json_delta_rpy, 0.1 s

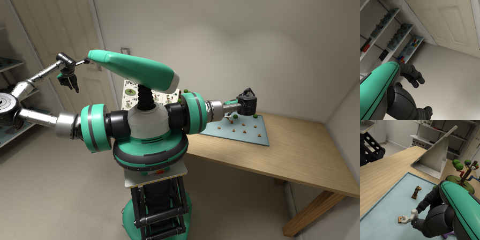R 278 -561 102, -26 33 -91, 42 88 21, 1, tips 15 35 124, 16 57 127, 7 45 66, -10 41 59, -22 41 54. L 475 368 331, 0 0 -100, -85 -53 0, 45, tips 15 -16 124, 24 -76 125, 6 -77 125, -10 -40 66, -21 -39 59. Base. Camera -538 44 835, 74 -24 -63, -28 -96 3

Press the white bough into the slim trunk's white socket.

{"right": {"position": {"x": -0.4, "y": 4.2, "z": -2.4}, "rotation": {"roll": 1.1, "pitch": 1.5, "yaw": -5.8}, "grip": 0.00, "thumb": {"thumb_x": 0.5, "thumb_y": 1.1, "thumb_z": -0.5}, "index": {"index_x": 0.5, "index_y": -1.1, "index_z": -0.5}, "ring": {"ring_x": -0.9, "ring_y": 0.7, "ring_z": -0.9}, "little": {"little_x": -0.6, "little_y": 0.6, "little_z": -0.9}}}
